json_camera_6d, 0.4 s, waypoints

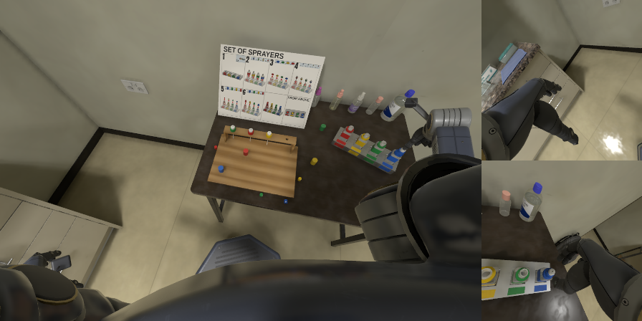R 620 -60 708, 1 47 88, 89 -41 21, 35, tips 14 22 124, 24 72 126, 7 72 126, -10 41 66, -21 39 59. L -452 285 504, 0 47 88, 79 54 -29, 96, tips 15 12 123, 21 -106 124, 4 -106 125, -13 -107 122, -28 -104 102. Base. Camera 743, 0 -47 -88
{"right": {"position": [0.620, -0.060, 0.708], "rotation": [-0.463, -0.780, 0.420, 0.886, -0.411, 0.213], "gripper": 0.035, "thumb": [0.014, 0.022, 0.124], "index": [0.024, 0.072, 0.126], "middle": [0.007, 0.072, 0.126], "ring": [-0.010, 0.041, 0.066], "little": [-0.021, 0.039, 0.059]}, "left": {"position": [-0.452, 0.285, 0.504], "rotation": [0.609, -0.699, 0.374, 0.793, 0.536, -0.290], "gripper": 0.096, "thumb": [0.015, 0.012, 0.123], "index": [0.021, -0.106, 0.124], "middle": [0.004, -0.106, 0.125], "ring": [-0.013, -0.107, 0.122], "little": [-0.028, -0.104, 0.102]}, "base": [0.000, 0.000, 0.000]}

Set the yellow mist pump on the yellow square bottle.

{"right": {"position": [0.480, -0.024, 0.686], "rotation": [-0.655, -0.665, 0.360, 0.756, -0.575, 0.312], "gripper": 0.034, "thumb": [0.015, 0.022, 0.124], "index": [0.024, 0.072, 0.126], "middle": [0.007, 0.071, 0.126], "ring": [-0.010, 0.041, 0.066], "little": [-0.021, 0.039, 0.059]}, "left": {"position": [-0.453, 0.285, 0.504], "rotation": [0.609, -0.700, 0.373, 0.793, 0.536, -0.290], "gripper": 0.096, "thumb": [0.015, 0.012, 0.123], "index": [0.021, -0.106, 0.124], "middle": [0.004, -0.106, 0.125], "ring": [-0.013, -0.107, 0.122], "little": [-0.028, -0.104, 0.102]}, "base": [0.000, 0.000, 0.000]}
